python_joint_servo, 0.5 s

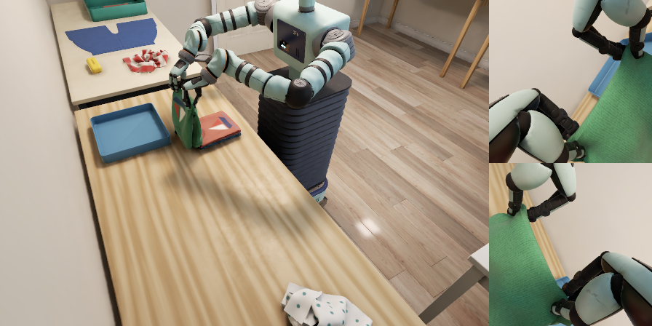R joints 73 41 -52 97 64 -83 67, 605 -60 220, 24 -2 -97, 89 40 21, 0, tips 15 25 104, 18 39 104, 4 37 104. L joints 78 42 -59 98 63 -86 81, 603 61 220, 23 2 -97, -94 26 -22, 2, tips 7 -24 104, 18 -37 104, 3 -40 106. Torso joints 254. Base. Camera 946 981 851, -39 -61 -69, -85 53 1
right.servo_j([1.271, 0.707, -0.907, 1.692, 1.113, -1.454, 1.162])
right.gripper.move(0.000)
right.move_thumb(0.015, 0.025, 0.104)
right.move_index(0.018, 0.039, 0.104)
right.move_middle(0.004, 0.037, 0.104)
left.servo_j([1.357, 0.737, -1.036, 1.711, 1.103, -1.496, 1.418])
left.gripper.move(0.002)
left.move_thumb(0.007, -0.024, 0.104)
left.move_index(0.018, -0.037, 0.104)
left.move_middle(0.003, -0.040, 0.106)
torso.move(0.254)
base.move(0.000, 0.000, 0.000)

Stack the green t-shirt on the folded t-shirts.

right.servo_j([1.167, 0.739, -0.931, 1.890, 0.973, -1.504, 1.300])
right.move_thumb(0.019, 0.066, 0.080)
right.move_index(0.014, 0.013, 0.086)
right.move_middle(0.005, 0.024, 0.095)
left.servo_j([1.260, 0.771, -1.060, 1.909, 0.971, -1.567, 1.569])
left.gripper.move(0.000)
left.move_thumb(0.019, -0.066, 0.080)
left.move_index(0.013, -0.012, 0.086)
left.move_middle(0.005, -0.024, 0.095)
